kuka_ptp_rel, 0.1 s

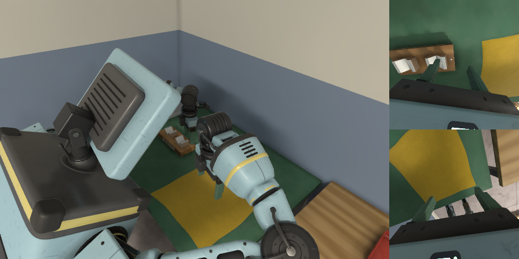R joints 141 44 -78 116 -66 106 -86, 411 -185 194, 0 0 -100, -30 -96 0, 94. L joints 130 20 -88 72 95 -97 28, 608 116 96, 1 0 -100, -40 -91 0, 66. Torso joints 335. Base. Camera 33 -498 749, 57 58 -59, 72 -69 2

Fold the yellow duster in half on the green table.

R: PTP_REL {A1 0.07, A2 1.08, A3 -1.75, A4 0.20, A5 -0.95, A6 -1.30, A7 4.38}
R: GRIP(87.0)
L: PTP_REL {A1 -0.15, A2 -0.23, A3 0.28, A4 2.04, A5 0.06, A6 -0.19, A7 -3.09}
